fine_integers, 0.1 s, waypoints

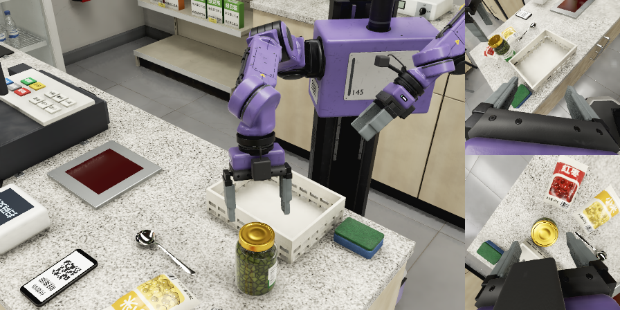R 682 -409 189, 25 3 -97, 12 -99 0, 94. L 442 -144 208, 17 -71 -68, -93 13 -36, 94. Camera 1414 -503 815, -82 5 -56, 7 100 -1
68220,-40877,18853,-30974,-1890,-3883,9368,44162,-14435,20775,15740,-20924,10414,9400

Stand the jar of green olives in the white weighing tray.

68786,-41505,16853,-30975,-1885,-3850,9400,44216,-14360,20850,15650,-21034,10375,9400
